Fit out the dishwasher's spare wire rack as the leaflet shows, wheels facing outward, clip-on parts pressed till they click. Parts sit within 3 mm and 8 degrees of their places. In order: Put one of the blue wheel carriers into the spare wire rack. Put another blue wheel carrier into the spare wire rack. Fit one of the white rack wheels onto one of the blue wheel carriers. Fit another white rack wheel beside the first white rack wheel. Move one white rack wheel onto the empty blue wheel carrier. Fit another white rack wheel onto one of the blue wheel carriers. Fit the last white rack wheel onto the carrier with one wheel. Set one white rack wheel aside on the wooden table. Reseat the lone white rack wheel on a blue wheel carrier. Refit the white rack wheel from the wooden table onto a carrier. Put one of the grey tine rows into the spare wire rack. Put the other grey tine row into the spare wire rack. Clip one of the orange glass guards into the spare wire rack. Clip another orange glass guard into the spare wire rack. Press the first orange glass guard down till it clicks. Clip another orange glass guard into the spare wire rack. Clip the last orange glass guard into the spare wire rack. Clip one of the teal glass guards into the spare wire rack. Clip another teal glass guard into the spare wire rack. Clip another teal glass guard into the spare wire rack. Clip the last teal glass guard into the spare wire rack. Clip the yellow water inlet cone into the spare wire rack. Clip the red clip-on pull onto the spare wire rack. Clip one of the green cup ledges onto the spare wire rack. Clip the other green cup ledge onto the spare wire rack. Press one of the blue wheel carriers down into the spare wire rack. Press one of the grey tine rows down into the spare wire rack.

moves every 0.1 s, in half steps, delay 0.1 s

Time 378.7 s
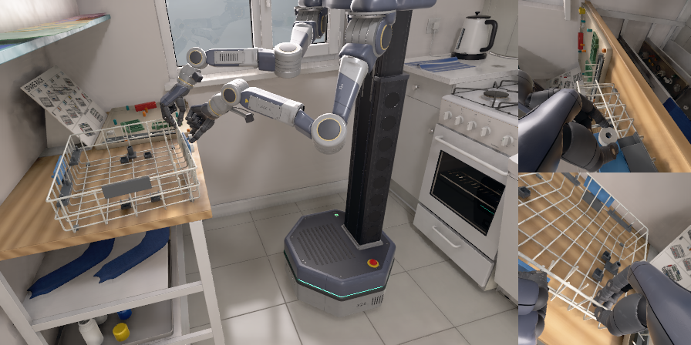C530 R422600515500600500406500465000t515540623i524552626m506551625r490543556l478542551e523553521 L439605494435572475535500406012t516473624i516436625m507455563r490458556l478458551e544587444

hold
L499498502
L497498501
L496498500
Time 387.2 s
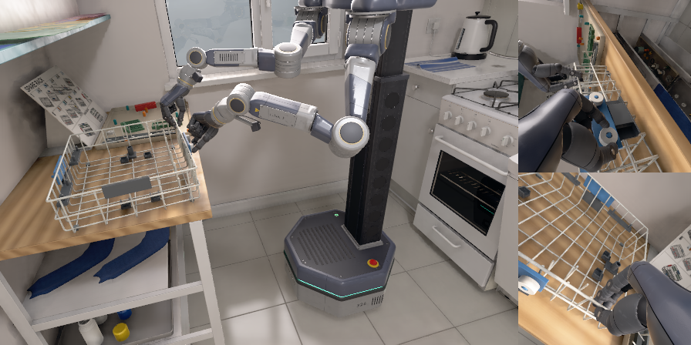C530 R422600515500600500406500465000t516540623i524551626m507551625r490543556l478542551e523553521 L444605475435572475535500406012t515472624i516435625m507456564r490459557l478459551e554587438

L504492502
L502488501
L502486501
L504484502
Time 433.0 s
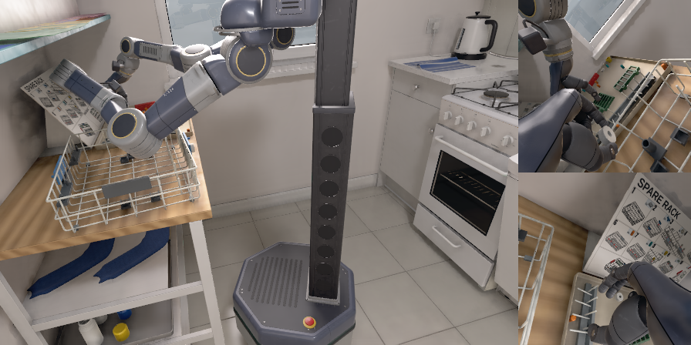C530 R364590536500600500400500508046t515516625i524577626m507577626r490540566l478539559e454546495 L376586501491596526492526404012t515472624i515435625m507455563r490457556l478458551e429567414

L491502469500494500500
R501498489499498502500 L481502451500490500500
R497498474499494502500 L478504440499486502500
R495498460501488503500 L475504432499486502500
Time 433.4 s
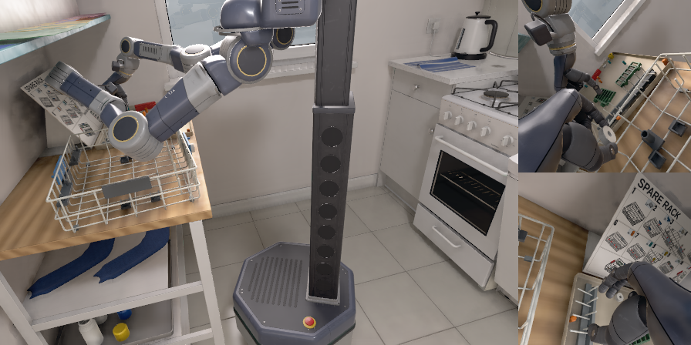C530 R364590536500600500400500508046t515516625i524577626m507577626r490540566l478539559e454546494 L373586495490596526496526404012t515472624i515435625m507455563r490457556l478458551e430568411

R490498451500486504500 L477504433500486500500e515500469
R490500446499486506500 L478504434500486500500
R491500445497486505500 L478502434499486502500
R491498445497486505500 L478502431499486502500
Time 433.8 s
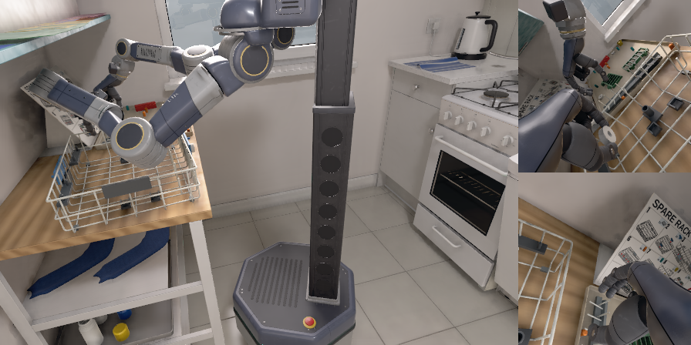C530 R361590525497600500400497498046t515516625i524577626m507577626r490540566l478539559e456547492 L367588480487596525506526404012t515472624i515435625m507455563r490457556l478458551e434569404

R490498446500486504500e503494493 L476502431499486502500
R488498446500484504500 L475502432500486500500
R488496446499484506500 L474500434500486500500e508490479
R490498446499486506500 L476502435497486501500
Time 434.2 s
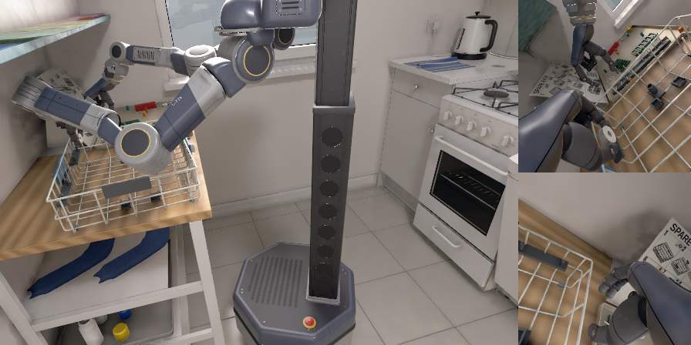C530 R358590513494600499401494487046t515516625i524577626m507577626r490540566l478539559e458546490 L361588465484596524516526405012t515472624i515435625m507455563r490457556l478458551e438570399

R493500446497486505500 L478504436497486501500
R492498447498486504500 L478502436499486502500
R490496446498486504500 L476504435499486502500
R490496446499486506500 L470514443499490502500
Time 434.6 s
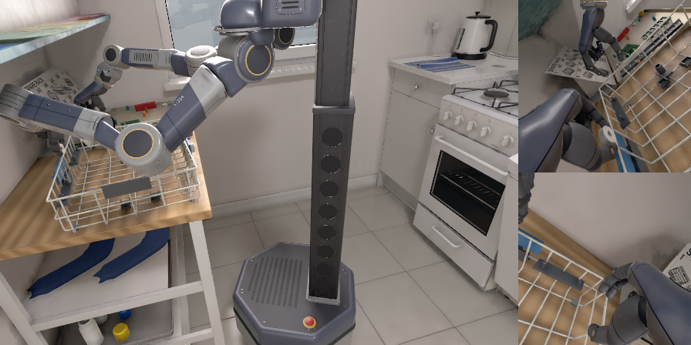C530 R356590500491600497403490476046t515516625i524577626m507577626r490540566l478539559e459547489 L355589450481596521526526407012t515472624i515435625m507455563r490457556l478458551e440569395

R489498448499486506500e496494503 L464522450500494500500
R493500459498488504500 L468524465
R496498471498492504500 L477518478
R500498487 L491510491
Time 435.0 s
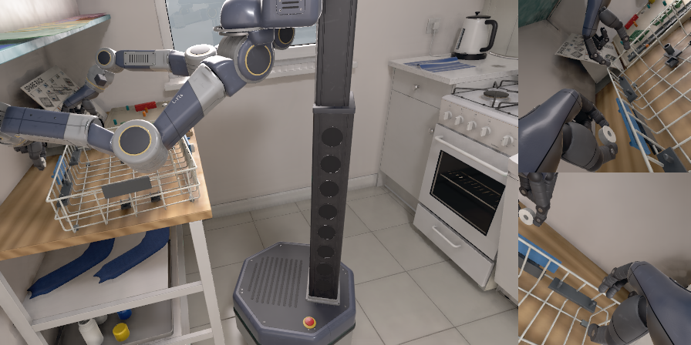C530 R353590489488599496407487467046t515516625i524577626m507577626r490540566l478539559e459546489 L348594438480596521531526409012t515472624i515435625m507455563r490457556l478458551e438566395

L501500498
hold
hold
L503504504
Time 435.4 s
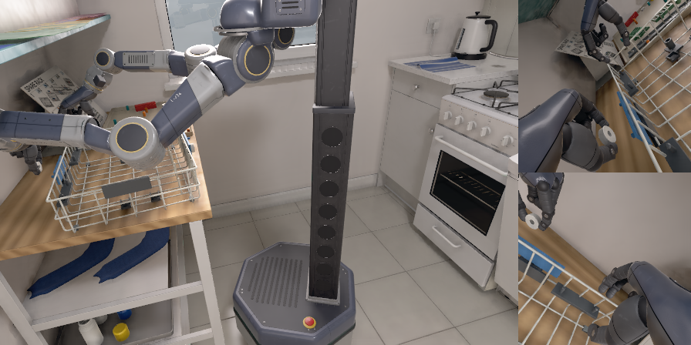C530 R352589487487599495407486465046t515516625i524577626m507577626r490540566l478539559e459546489 L346595437480596520531526409012t515472624i515435625m507455563r490457556l478458551e437566396

L503510504
L505516503500498500500
R504498502500498500500 L506518501
L508520502500498500500e505506498
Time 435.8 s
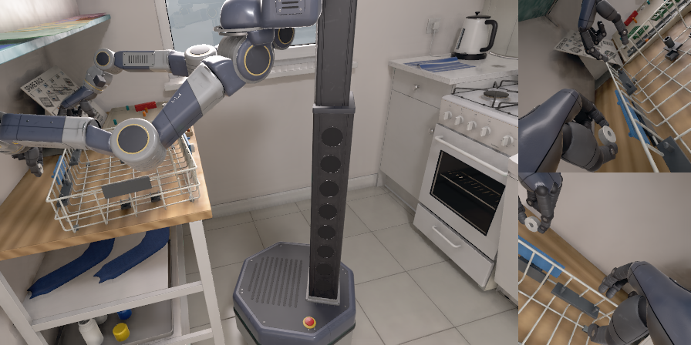C530 R352590487487599495407486465046t515516625i524577626m507577626r490540566l478539559e459546489 L346597437480596520532526409012t515472624i515435625m507455563r490457556l478458551e437567397

L507522503500498500500
L509522504
L511518505t502489497
L511514505
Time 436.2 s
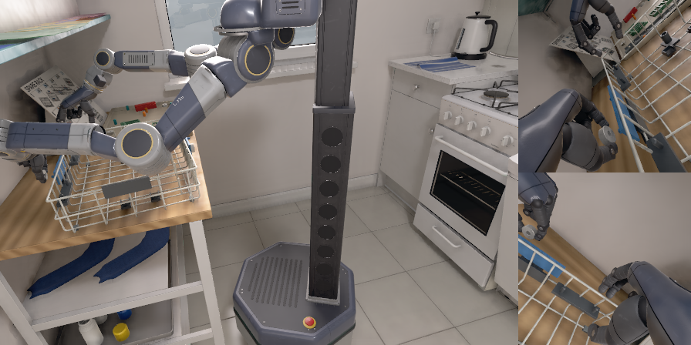C530 R352589487487599495408486464046t515516625i524577626m507577626r490540566l478539559e458546489 L348603437480596520533526409012t515472624i515435625m507455563r490457556l478458551e439569396

L509510504
hold
hold
L504498502
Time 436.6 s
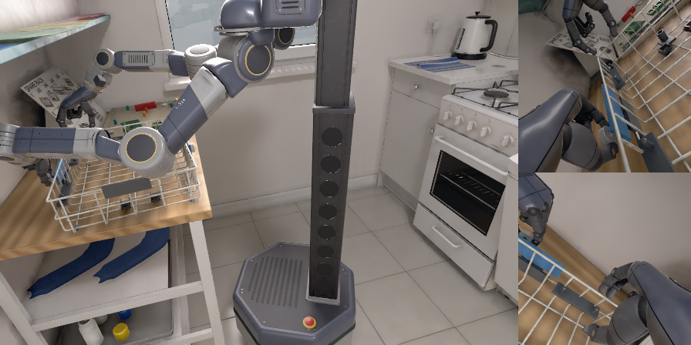C530 R352589487487599495408486464046t515516625i524577626m507577626r490540566l478539559e458546489 L349605438480596520533526409012t515472624i515435625m507455563r490457556l478458551e440571396

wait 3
L505496503
hold
L505496503
L505496504
L505498504
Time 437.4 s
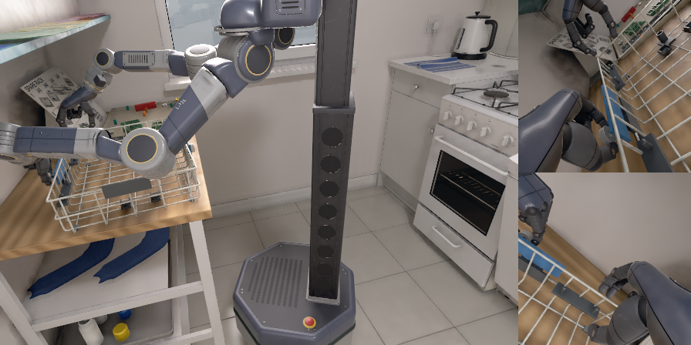C530 R352589487487599495408486464046t515516625i524577626m507577626r490540566l478539559e458546489 L349605438480596520533526409012t515472624i515435625m507455563r490457556l478458551e441571396

hold
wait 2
L505496503
L506496505
L506498505
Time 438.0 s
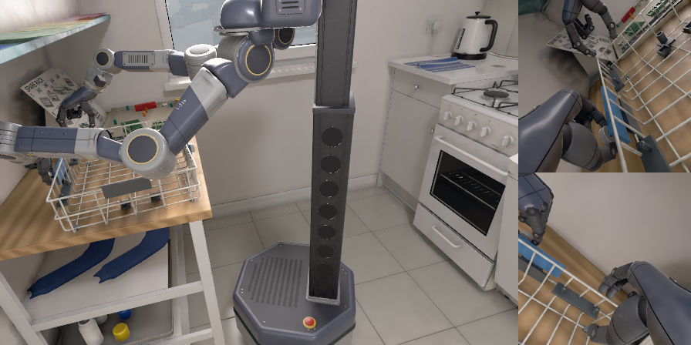C530 R352590487487599495408486464046t515516625i524577626m507577626r490540566l478539559e458546489 L350605439480596520533526409012t515472624i515435625m507455563r490457556l478458551e441572396

L507498503
hold
L505498503
hold
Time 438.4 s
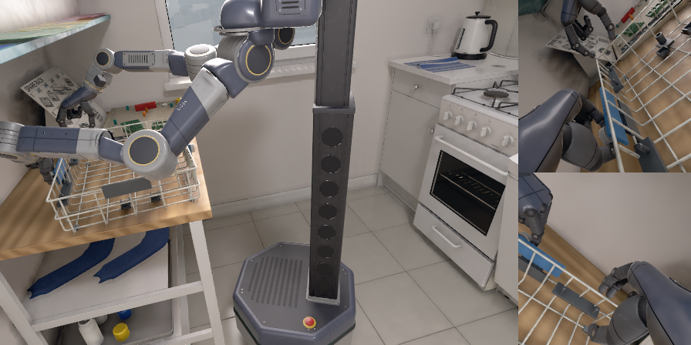C530 R352589487487599495408486464046t515516625i524577626m507577626r490540566l478539559e458546489 L350605439480596520533526409012t515472624i515435625m507455563r490457556l478458551e442572396

hold
hold
L505498503501500498500
L505498503502500496500t500489497
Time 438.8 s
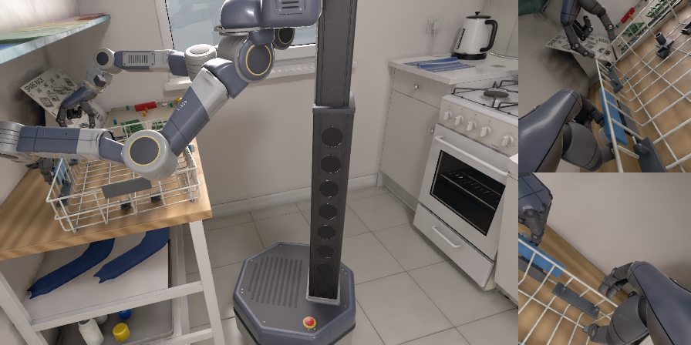C530 R352589487487599495408486464046t515516625i524577626m507577626r490540566l478539559e458546489 L351605439480596520533526409012t515472624i515435625m507455563r490457556l478458551e442572396

L505498503503500495500
L505496503503500493500
L505496503502500492500
L504498502502500492500
